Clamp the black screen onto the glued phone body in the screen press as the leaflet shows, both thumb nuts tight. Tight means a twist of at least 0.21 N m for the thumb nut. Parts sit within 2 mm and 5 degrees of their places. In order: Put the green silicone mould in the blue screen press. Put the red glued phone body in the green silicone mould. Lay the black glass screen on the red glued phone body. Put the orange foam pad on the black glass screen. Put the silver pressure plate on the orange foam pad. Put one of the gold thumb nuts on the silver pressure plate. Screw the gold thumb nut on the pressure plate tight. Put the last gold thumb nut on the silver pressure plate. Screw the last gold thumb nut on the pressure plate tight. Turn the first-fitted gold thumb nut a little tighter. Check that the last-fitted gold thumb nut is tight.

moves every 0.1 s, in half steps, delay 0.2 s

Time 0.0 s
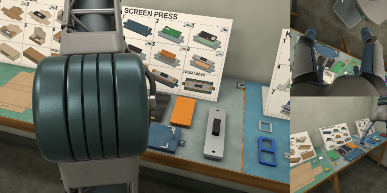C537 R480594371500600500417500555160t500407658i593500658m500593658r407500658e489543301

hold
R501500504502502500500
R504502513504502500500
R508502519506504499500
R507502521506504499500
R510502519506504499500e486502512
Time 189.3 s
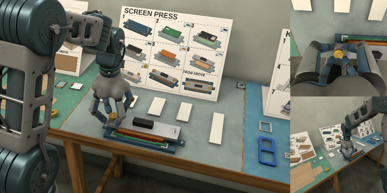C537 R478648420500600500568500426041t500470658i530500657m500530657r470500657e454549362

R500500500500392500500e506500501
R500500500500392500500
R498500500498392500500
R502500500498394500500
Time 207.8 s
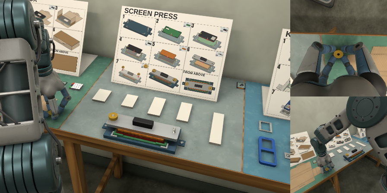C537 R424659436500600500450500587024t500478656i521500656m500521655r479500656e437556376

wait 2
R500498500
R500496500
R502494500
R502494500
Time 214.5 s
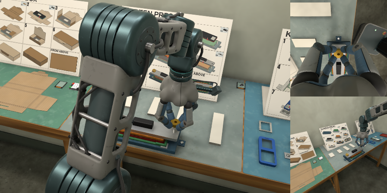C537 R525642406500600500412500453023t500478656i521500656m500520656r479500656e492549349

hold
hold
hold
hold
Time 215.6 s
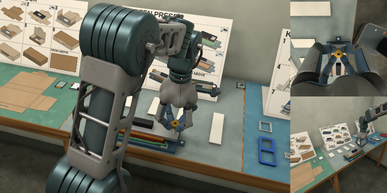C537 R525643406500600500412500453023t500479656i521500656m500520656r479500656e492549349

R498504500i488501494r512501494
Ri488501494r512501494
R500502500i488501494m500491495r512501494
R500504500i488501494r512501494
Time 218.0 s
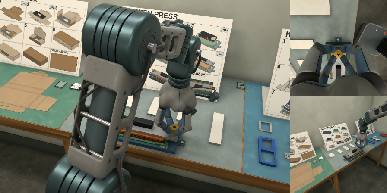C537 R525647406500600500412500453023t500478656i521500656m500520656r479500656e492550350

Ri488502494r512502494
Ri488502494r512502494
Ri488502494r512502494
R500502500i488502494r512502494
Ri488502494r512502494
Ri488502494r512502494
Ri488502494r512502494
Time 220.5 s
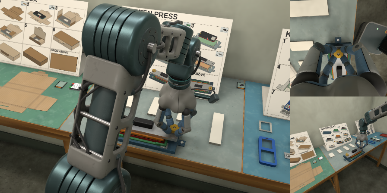C537 R525647406500600501405501470023t500479656i521500656m500520656r479500656e491550351

R498504500500610500500i488502495r512502495e482500516
R498504500498610500500i489502495r512502495
R498502498498610502500i489502495r512502495
R498504498500608502500i489502494r512502494
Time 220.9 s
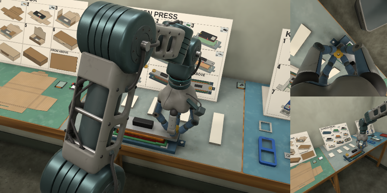C537 R525648406501600501412500547023t500479656i520500656m500520656r479500656e488549353

R498502498500608500500i489502494r512502494
R498502498500610500500i489502495r512502495
R498502498500610500500i489502495r512502494
R498502498500610502500i489502495r512502494
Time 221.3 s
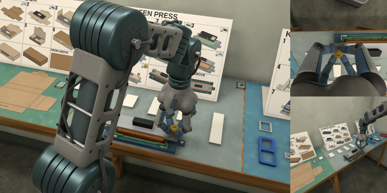C537 R525648407500600500472500596023t500479656i520500655m500520656r479500656e486549355

R498502498498610502500i489502495r512502494
R496502498498608502500i489502495r512502495
R496502498500608500500i489502495r512502495
R496502498500610500500i489502495r512502495
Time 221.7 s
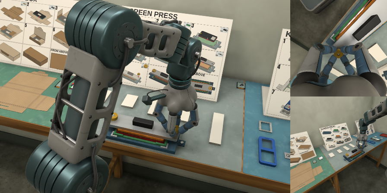C537 R525648407500600500551500586023t500479656i520500656m500521656r479500656e484550357

R496502498500610500500i489502495m500490496r512502495
R496502498500610502500i489502495r512502495
R496502498500608502500i489502495r512502495
R496502498500608500500i488502495r512502495
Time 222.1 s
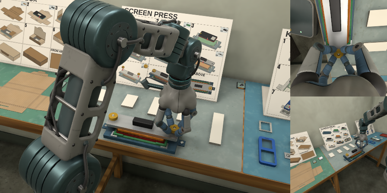C537 R525648406500600500597500523023t500479656i521500656m500521656r479500656e482550358

R496502498500610500500i488502495r511502495
R496502500500610500500i488502494r511502494
R496502500500608502500i488502494r511502494
R496502500500608500500i488502494r511502494
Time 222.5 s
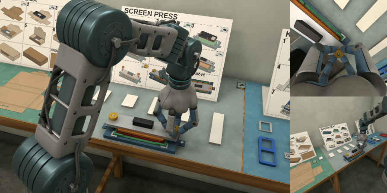C537 R525648406500600500584500446023t500479656i521500656m500521656r480500656e480551359

R496502500500610500500i488502494r511503495
R496502500500606500500i488503494m500490495r511503495
R498502500500572502500i488503494r511503495
R496502500500530502500i488503494r511503495
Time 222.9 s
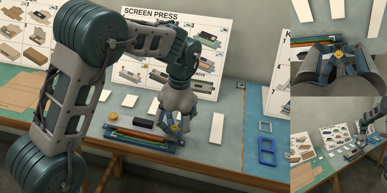C537 R525648406500600501519500402023t500479656i521500656m500521656r480500656e478552360

Ri488503495r511503495
Ri488503495r511503495
R496502500498500500500t500505498i490502496m500491497r509502496
Rt500502499i496501498m500496498r504501498
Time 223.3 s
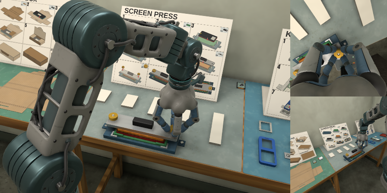C537 R525648406500600501497501400023t500479656i521500656m500520656r480500656e478552360

Rt500499500i501500500m500501500r499500500
Rt500497500i503500500m500503500r497500500
Rt500495500i504500500m500505500r495500500
Rt500494500i506500500m500507500r493500500
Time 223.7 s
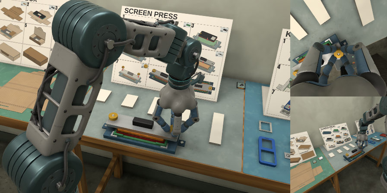C537 R525648406500600500497500400025t500477656i523500656m500521656r479500656e478552361

Rt500495501i506500500m500506501r494500501
R502500500i505500501m500505501r495500501
Rt500498501i502500501
hold
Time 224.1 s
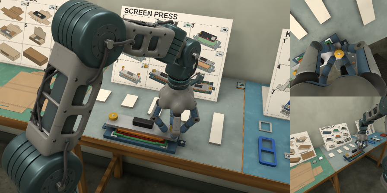C537 R524648406500600500497500400038t500471657i529500657m500528656r472500656e478552361

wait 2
R502502500
hold
R500500500
hold
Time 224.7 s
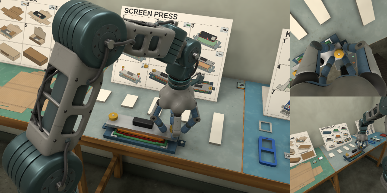C537 R525648406500600500497500400041t500470657i530500657m500530657r470500657e478552361

hold
R500500500500456500500
R500500500500410500500
R500500498500394500500
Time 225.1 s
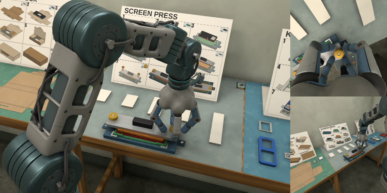C537 R525648406500600500501500400041t500470657i530500657m500530657r470500657e478552361

R499502496500392502500
R495502493498390502500t500507498
R490504487496388501500t500511497
R483504474494386503500t500509497i498500500
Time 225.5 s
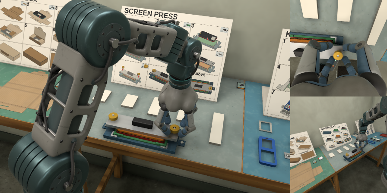C537 R527648409502600502570500428050t500461660i530500657m500530657r468500658e480551360

R491502477496384503500t500508497i493500498m500494498r513500497
R500504500498386502500t500499500i501500500m500501500r502500500e506500499
R500502504498390500500t500499501m500501501
R498498500500392500500i504500501r497500501
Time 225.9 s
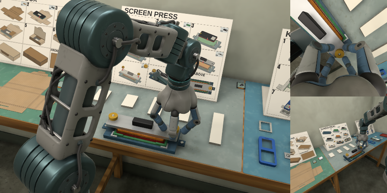C537 R525648406500600500600500502037t500471656i527500657m500528656r471500657e482551358

R500500498500392500500
R500500500500390500500
R500500500500390500500
R500502500500392500500
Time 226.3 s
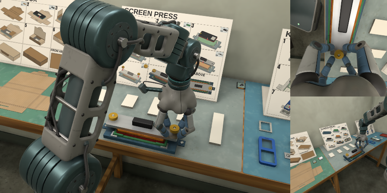C537 R524648406500600500567500574041t500470657i530500657m500530658r470500657e483550357

R500500498500394500500
R500500498498392500500
R502500500498392500500
R500500500500392500500
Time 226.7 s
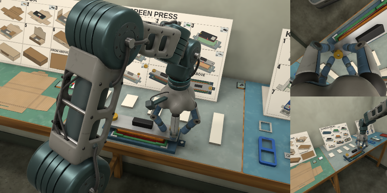C537 R525648406500600500483500599044t500470658i530500657m500533658r469500657e486550355

R496500498500392502500m500494498
R493502491498392502500m500490497
R490504485494390501500m500484495
R483506472492384503500i493500498m500482494
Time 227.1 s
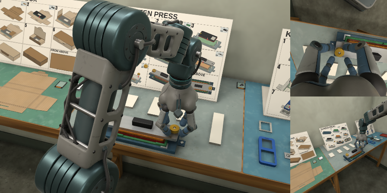C537 R526648409501600503425499566054t500470658i534500658m500543661r469500657e489550354

R498502484498384500500i493500499m500488496
R502504500498388500500i498500500m500499500
R498500502500396500500m500504502
R498500500500434502500i501500500
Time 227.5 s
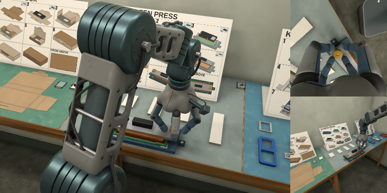C537 R525648406501600500400501490036t500470658i530500657m500525655r470500657e491550351

R502502500500476500500
hold
R500500500
Rt500506500i494500500m500495500r505500500
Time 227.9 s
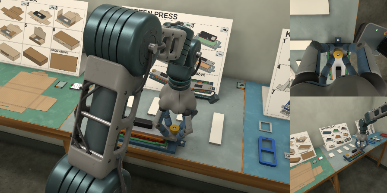C537 R525648406500600500412500452040t500470658i530500657m500529657r470500657e492550351

Rt500502500i498500500m500499500r501500500
Rt500505498i493500498m500494498r507500498
Rt500507497i489500496m500489496r511500496
Rt500508497i487500495m500487495r513500495
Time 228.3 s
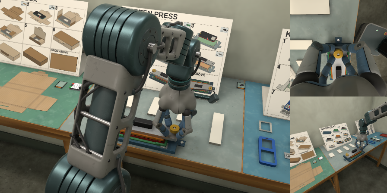C537 R525648406500600500412500453034t500473657i527500657m500527657r472500657e492550351

Rt500505498i492500497m500492497r508500497
Rt500504498i493500497m500494497r507500497
hold
hold
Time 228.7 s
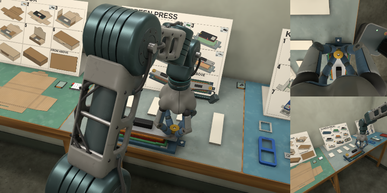C537 R525648406500600500412500453025t500477655i522500655m500521655r478500655e492550351

R500498500500544500500m500494498
R500498500500590500500
R500498500500606500500t500504499
R500498500500608500500
R500498500500608500500
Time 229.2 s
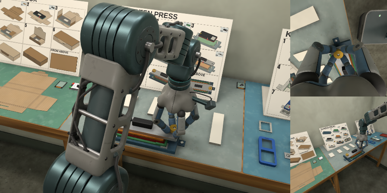C537 R525648406500600500400500503024t500477655i521500655m500521655r478500655e491550352

R500498498500608500500e482500512
R500498498500608500500
R500498500500608500500m500493497
R500498500500608500500
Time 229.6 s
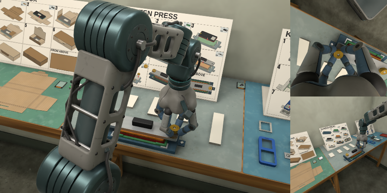C537 R525648407500600500433500574024t500478656i521500655m500521655r478500655e488550354

R500498500500608500500
R500498498500608500500
R498498498500608500500
R498498498500608500500
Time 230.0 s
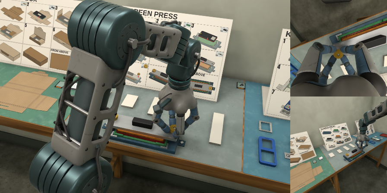C537 R525648407500600500507500600024t500478656i521500655m500521655r478500655e485550356

R498498498500608502500
R498498498500608502500
R498498498500608500500m500492496
R498498498500608500500
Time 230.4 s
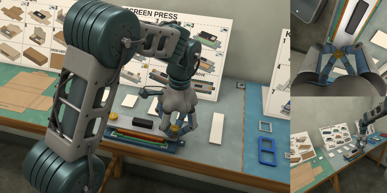C537 R525648407500600500583500556024t500478656i521500655m500521656r478500655e483550357

R498498498500608500500
R498498500500606500500
R498498500500606500500
R498498500500608500500
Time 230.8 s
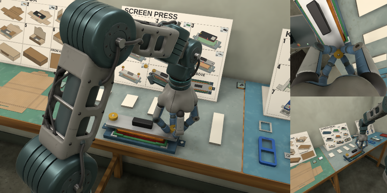C537 R525648407500600500599500489024t500478656i521500655m500521655r478500655e481551359

R498498500500608500500
R498498500500608500500
R498496500500608500500
R498496500500608500500
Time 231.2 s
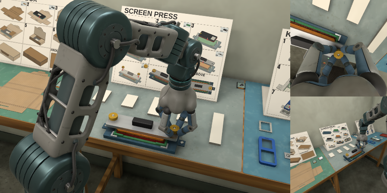C537 R525648406500600500561500420024t500478656i521500655m500521655r478500655e480552360

R498498500500600500500
R498496500500562498500
R498496500500522498500
hold
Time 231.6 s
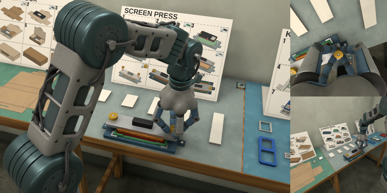C537 R525648406500600500498500400024t500478656i521500655m500521655r478500655e478552361

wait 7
Rt500502499i496500499m500496498r503500499
Rt500501500i499500500m500499500r501500500
Rt500498500i502500500m500502500r498500500
Rt500496500i504500500m500504500r496500500
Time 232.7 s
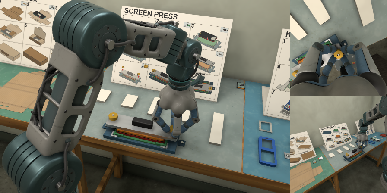C537 R525648406500600500497500400025t500478656i522500656m500521655r478500655e478552361

hold
Rr498500500
Rt500497501i503500501m500503501r497500501
Rt500497501i503500501m500504501r497500501
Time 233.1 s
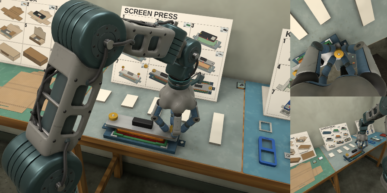C537 R525648406500600500497500400032t500474656i526500656m500525655r475500655e478552361

Rt500497501i504500501m500504502r496500502
Rm500504501
Rt500498501r497500501
hold
hold
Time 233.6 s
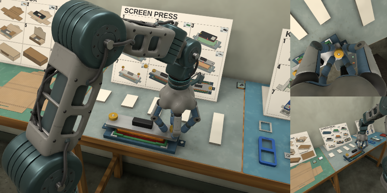C537 R525648406500600500497500400041t500470658i530500657m500530657r470500657e478552361

R500500500500456500500
R500500500500412500500
R500500500500394500500
R500500500500392500500
R500500500500392500500
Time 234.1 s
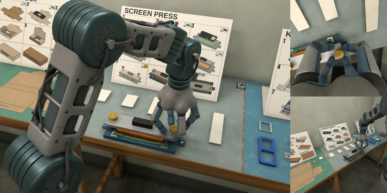C537 R525648406500600500538500407042t500470658i530500657m500530657r469500657e479552360

R502500500500392500500
R500500500500392500500
R498500500500392500500
R500500500498392500500
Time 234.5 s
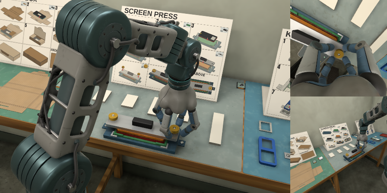C537 R525648406500600500593500463042t500470658i530500657m500530657r469500657e481551359

R500500500498392500500
R500500500500392502500e506498499
R500500498500392502500
R500502500500392500500
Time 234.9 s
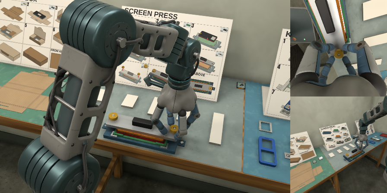C537 R525648406500600500591500542042t500470658i530500657m500530657r469500657e482550358

R502500500500394500500
R502500498500394500500
R500500500500392500500
R500500500500392500500
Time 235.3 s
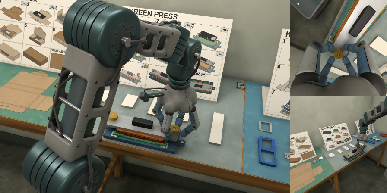C537 R525648406500600500533500594042t500470658i530500657m500530657r469500657e485550356

R500500500500392500500
R500500500500392500500
R500500500500392500500
R500500500500392500500
